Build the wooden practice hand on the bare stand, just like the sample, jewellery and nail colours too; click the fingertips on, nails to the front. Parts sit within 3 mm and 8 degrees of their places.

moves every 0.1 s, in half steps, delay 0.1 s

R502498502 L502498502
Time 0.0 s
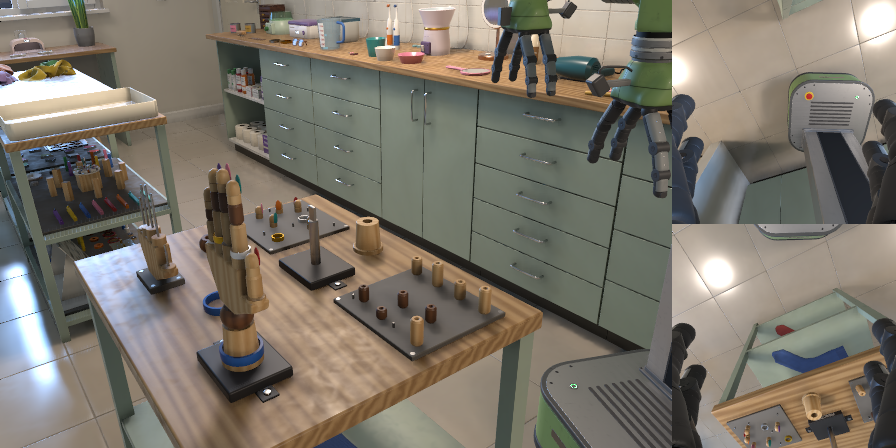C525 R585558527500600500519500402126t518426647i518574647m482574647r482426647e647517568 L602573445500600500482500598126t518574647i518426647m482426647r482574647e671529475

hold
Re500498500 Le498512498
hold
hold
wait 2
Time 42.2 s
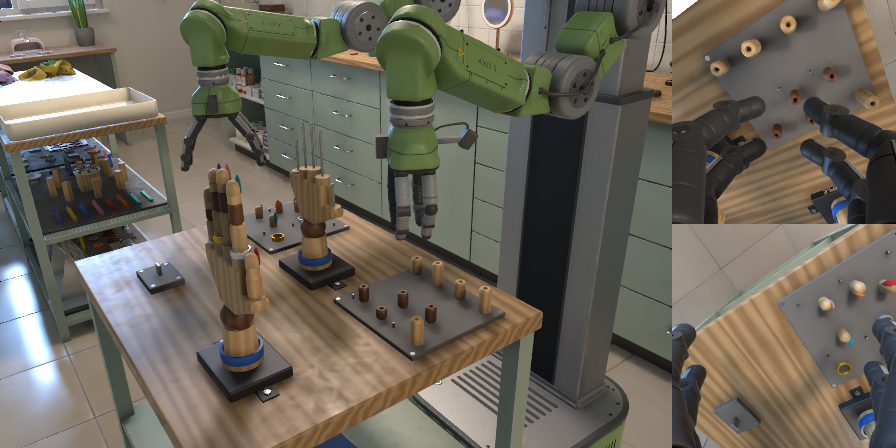C525 R441590529500600500600500506126t518426647i518574647m482574646r482426647e511533562 L524591444500600501505501400027t519522647i518478647m482478647r482522647e586551484

hold
R508498501498516500500t500501500i500499500m500498500r500502500 L504514526
R514502498496534501500t500507500i500493500m500492500r500507500 L504532552
R520504497496550501500t500511500i500488500m500488500r500512500 L504552576500498500500
R524504496494564501500t500511500i500489500m500488500r500512500 L504564590
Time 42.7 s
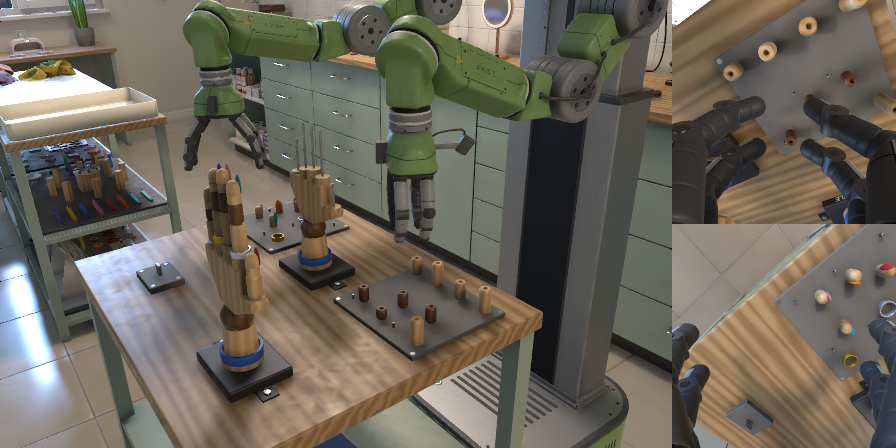C525 R443591529500600498599500489122t518431647i518569647m482568647r482431647e512534562 L524596452500600500506500400027t519522647i518478647m482478647r482522647e589553487

R528506496494572501500t500508500i500490500m500489500r500511500 L503562572
R528508498494574503500t500506500i500490500m500489500r500511500 L503550544500500500500
R528508498495574505500t500505500i500490500m500489500r500511500 L503528520
R528508500495574505500t500506500i500490500m500489500r500511500
R531506501497574505500t500507500i500490499m500488496r500511496 L502500500
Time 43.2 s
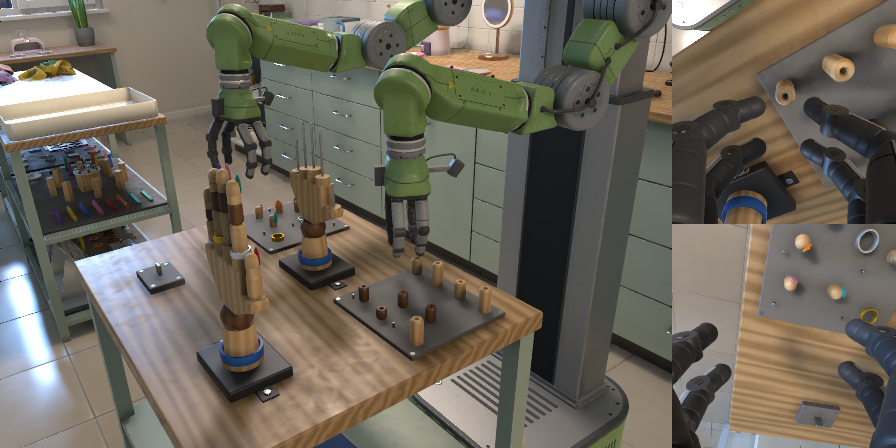C525 R449593528494600494570500428093t518444647i518552647m482551647r482449647e521543565 L524609466500600500506500400027t519522647i518478647m482478647r482522647e595559494

R533506503497574505500t500508499i500490495m500488491r500512491
R535506503497572505500t500508499i500489490m500488485r500512486
R535508503499572504500t500509497i500487485m500489488r500512488
R535506503499574506500t500509493i500489488m500490492r500511492
R537506502499574506500t500509490i500489493m500491497r500509497
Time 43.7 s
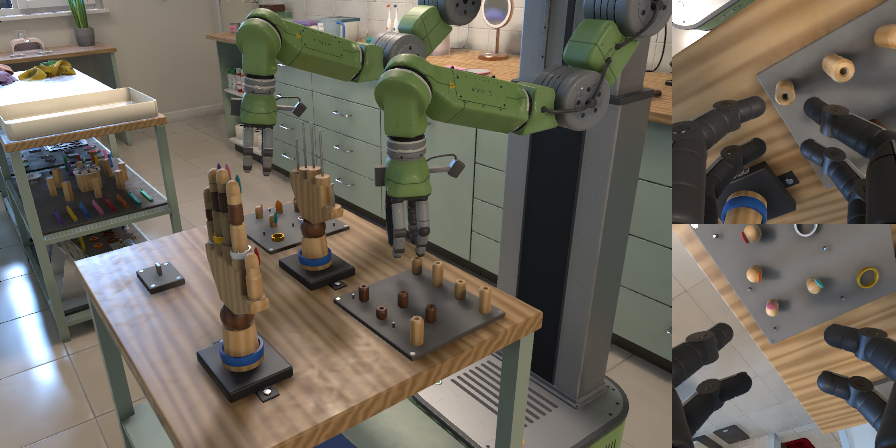C525 R458595529486599499507500400061t518457645i518533635m482531632r482469633e531550567 L524609466500600500506500400027t519522647i518478647m482478647r482522647e595559494

R539508504501574506500t500512487i500497498m500497499r500503499
R539508504503574506500t500511491i500496500m500497500r500503500
R539510502503574506500t500508495i500497500
R539512502503574504500t500506498
R537514502505574503500t500495503i500497499m500498499r500503499
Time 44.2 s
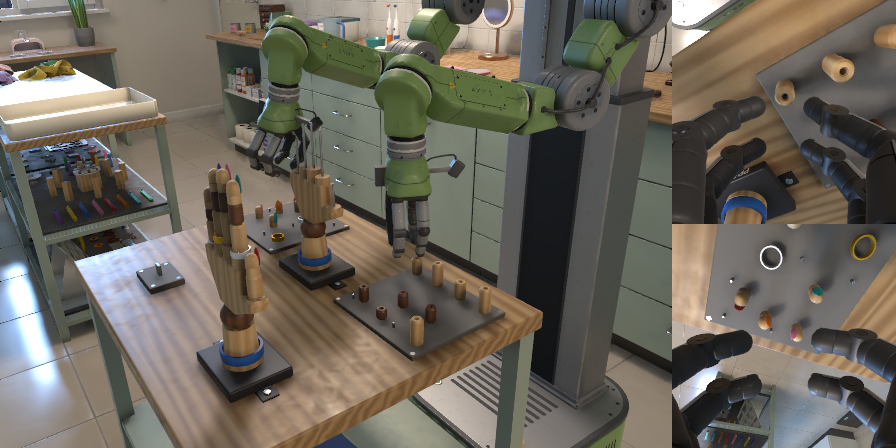C525 R468597530483598512440500420037t518473631i518526631m482525631r482476631e538554568 L524609465500600500506500400027t519522647i518478647m482478647r482522647e595559494

R533520503505570503500t501500500i500491497m500492497r500508497
R532546499504550501500t500503499i500499500m500499500r500500499
R530572497502528502500m500502501r500498501
R520572499
R508556499498502500500m500502501r500498501
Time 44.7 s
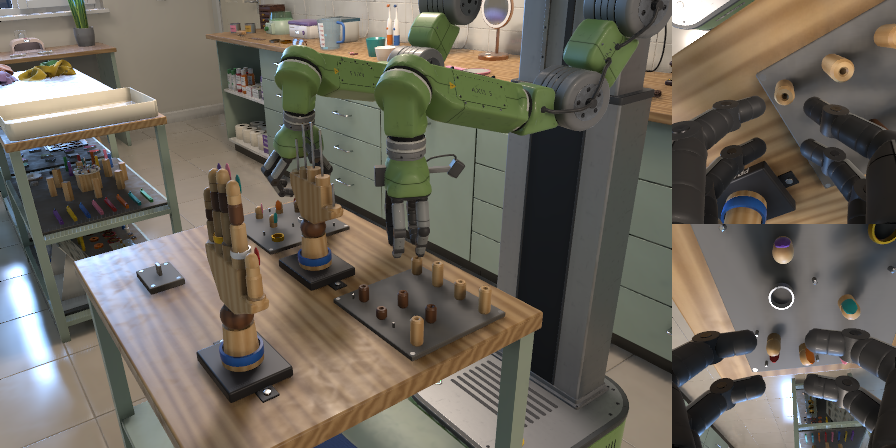C525 R477610530489597522410500456031t518475631i518522630m482523630r482477630e540557567 L524609465500600500506500400027t519522647i518478647m482478647r482522647e595559494

R504532499i500501500
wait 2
R500498502500500500500
R500498502
L502502500
L500518500
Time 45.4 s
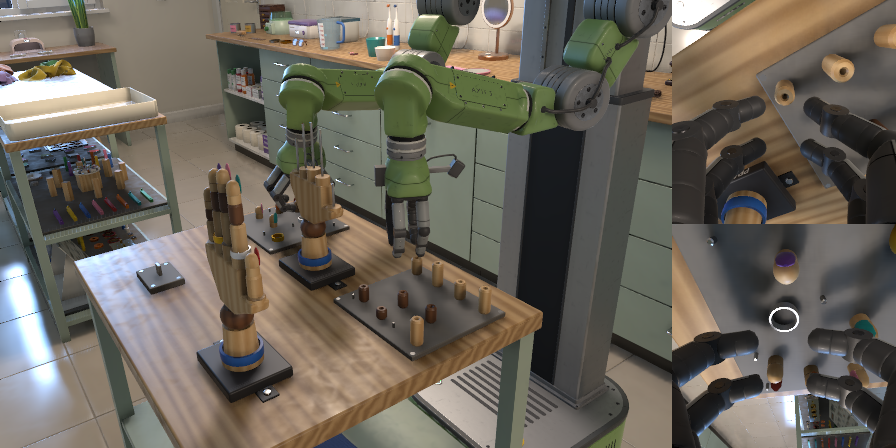C525 R477616530490597522410500456032t518476631i518524631m482524631r482476631e541559567 L524609465500600500506500400027t519522647i518478647m482478647r482522647e595559494

L500536502t500497500i500503500m500503500r500497500
L502538502t500495500i500505500m500505500r500495500
L500528500t500495500i500505500
L500514500t500495500i500505500m500505500r500495500
L502504502t500495500i500505500m500505500r500495500
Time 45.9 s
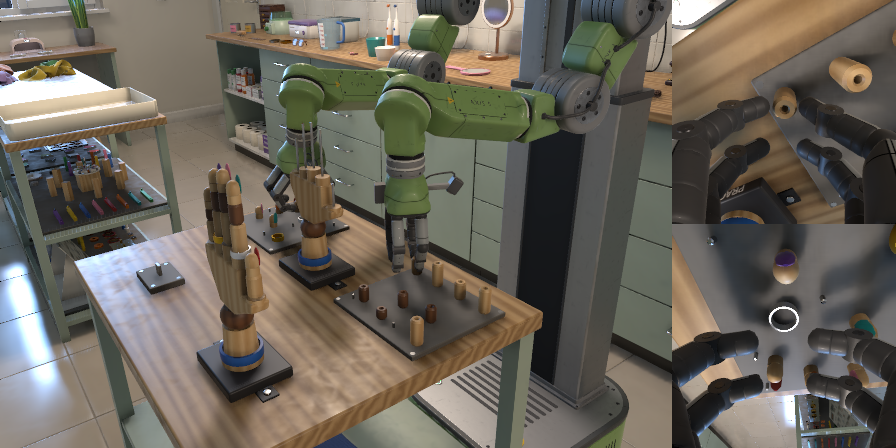C525 R477616530490597522410500456032t518476631i518524631m482524631r482476631e541559567 L524616465500600500506500400019t519517647i518482647m482482647r482518647e595560494

Li500505500m500505500r500495500
Lt500497498i500505498m500504498r500496498
Lt500497498i500506497m500504498r500496498
Lt500494498i500508497m500505498r500495498
hold
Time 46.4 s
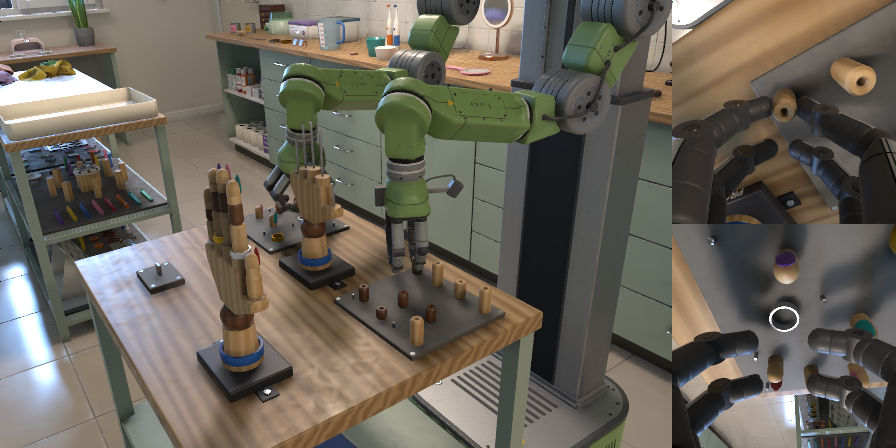C525 R477616530489597522410500456032t518476631i518524631m482524631r482476631e541559567 L524617465500600500506500400014t519515646i518485647m482489645r482511645e596560494

L502496500
L500478500500498500500
L498454500500490500500
L489432496500464500500
L480416487500438500500
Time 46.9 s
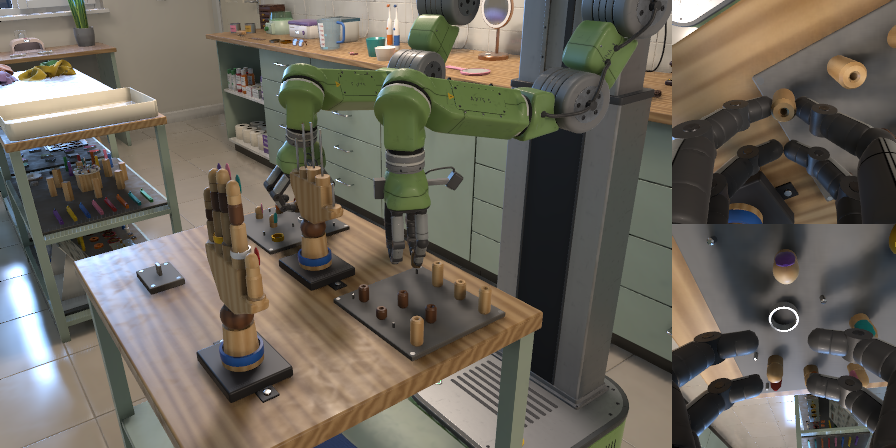C525 R477616530490597522410500456032t518476631i518524631m482524631r482476631e541559567 L524612465500600500510500400013t519514647i518485647m482492644r482508644e595559494

L475410484500426500500
L476410486500422500500
L478412487500420498500
Re498502498 L478414487500420498500e467430485
Re498504498 L476420490500420500500e472420488
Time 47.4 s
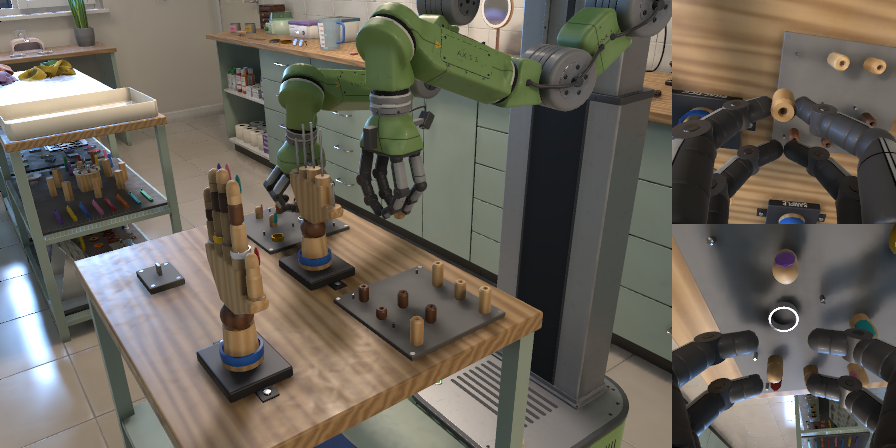C525 R477616530490597522410500456032t518476631i518524631m482524631r482476631e541559567 L517588461500600500570500428013t519514647i518485647m482492644r482508644e586547490

L474424490500420500500
L466434491500420500500
L460446492500422502500
L452460491500422502500
L446472492500424500500
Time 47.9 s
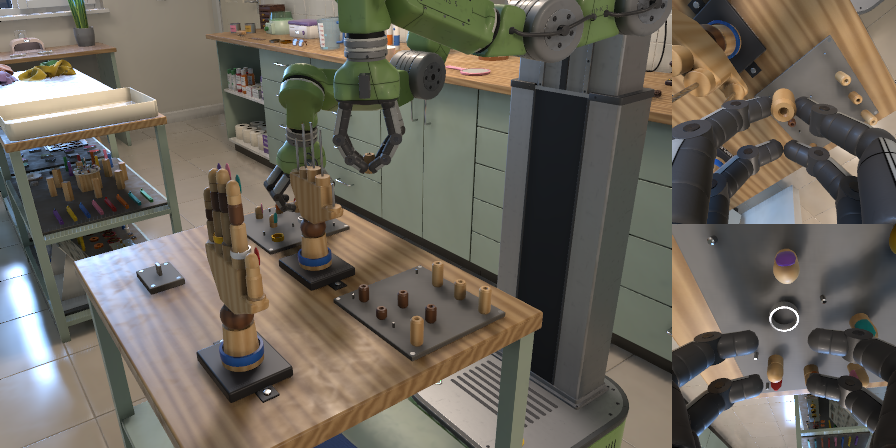C525 R477616530489597522410500456032t518476631i518524631m482524631r482476631e541560567 L509570459500600500600500496013t519514647i518485647m482492644r482508644e577528486

L453482495498438500500
L465492497498456500500
L484498500500478502500
hold
hold
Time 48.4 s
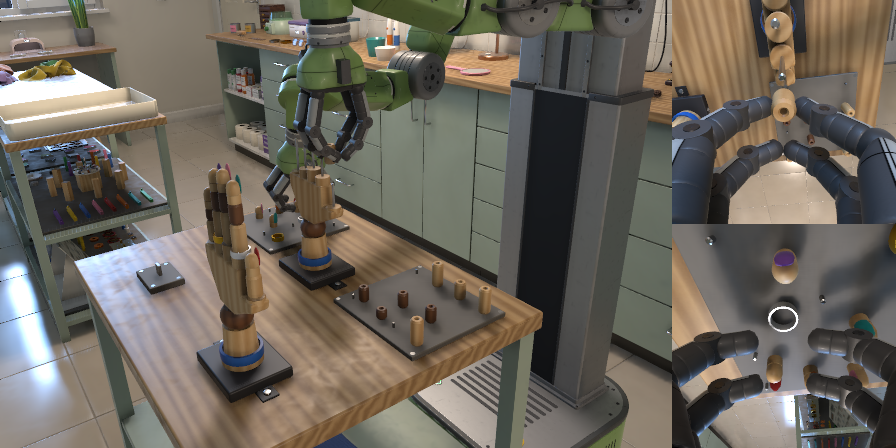C525 R477616530490597522410500456032t518476631i518524631m482524631r482476631e541560568 L497566457501600500590499544013t519514647i518485647m482492644r482508644e568520484

hold
L504510499498500500500
L504522501
L505528503
L506526501
